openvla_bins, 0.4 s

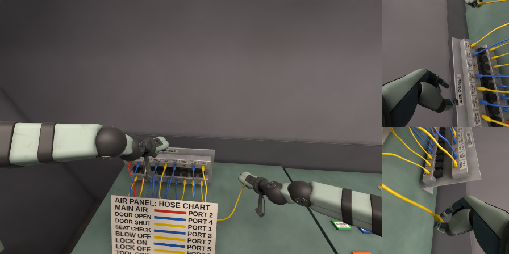R 264 277 622, 27 53 80, -68 -49 55, 4, tips 13 26 105, 14 47 106, 6 38 53, -9 36 47. L -131 107 531, -28 50 82, -71 46 -53, 17, tips 12 -19 105, 13 -60 105, 5 -36 62, -8 -34 55. Base. Camera 1598, 0 -82 -58

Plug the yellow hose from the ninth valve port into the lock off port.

98 107 121 132 108 116 0 128 128 128 128 128 128 128 128 128 128 128 128 128 128 128 128 128 128 55 128 128 128 128 128 128 128 128 128 128 128 128 128 128 128
